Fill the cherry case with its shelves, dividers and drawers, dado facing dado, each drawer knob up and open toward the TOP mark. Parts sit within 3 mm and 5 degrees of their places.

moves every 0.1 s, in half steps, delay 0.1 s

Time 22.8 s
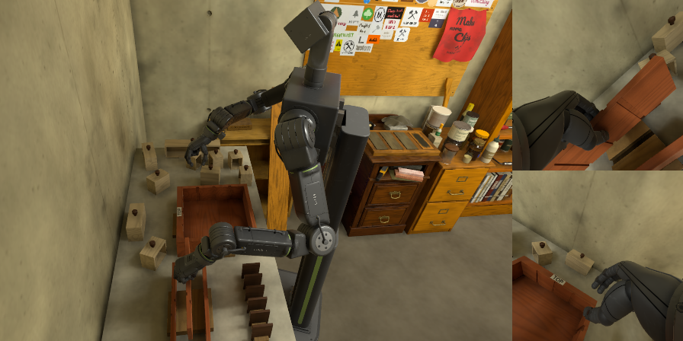C538 R455712527504596474401500483031t513518604i520561605m505561605r492534556l482533550e515683608 L464728409500600500598500518007t513473604i520454606m505454605r492465548l482465543e558699429

L502498506500506500500
L502498512500512500500
L502498520498520501500
L502498529498528501500
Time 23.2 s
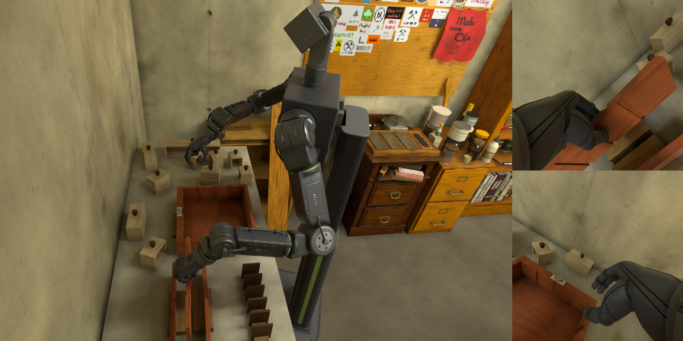C538 R455712527504596474401500483031t513518604i520561605m505561605r492534556l482533550e515683608 L464728409500600500599500515007t513473604i520454606m505454605r492464547l482465543e558699429

L503496537498536501500
L501496546500544500500
L501496552500552500500
L499498559501560502500
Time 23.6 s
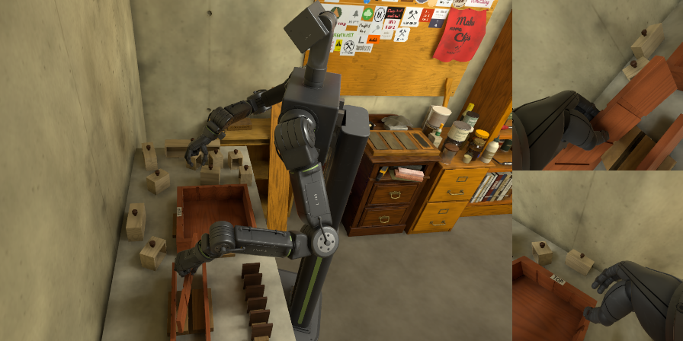C538 R456712527504596474401500483031t513518604i520561605m505561605r492534556l482533550e515683608 L464728416500600499600500492007t513473604i520454606m505454605r492464547l482465543e559696424

L500498563499564502500e490480466
L499498567499568502500
L499498567499568502500
L500496569501568502500e470470449
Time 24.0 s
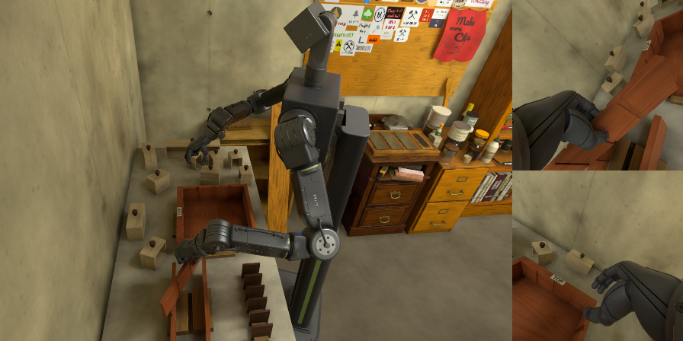C538 R455712527504596474401500483031t513518604i520561605m505561605r492534556l482533550e515682608 L464728426499600498590501457007t513473604i520454606m505454605r492464547l482465543e557692418

L499496567501568502500e461462439
L501498566501568502500e454464443
L501498566501568502500
L501498566501568502500e439470456
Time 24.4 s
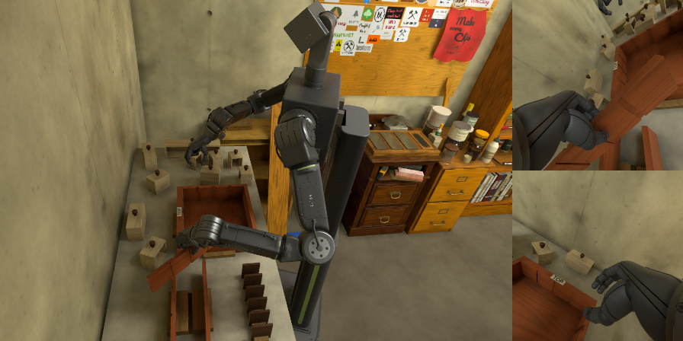C538 R456712527504596474401500483031t513518604i520561605m505561605r492534556l482533550e515683608 L463728437497600499567501425007t513473604i520454606m505454605r492464547l482465543e550687409

L502496568501568502500e430464454
L501498566501570502500e423464459
L499498567501568502500e414462463
L499496567502568501500e410466473
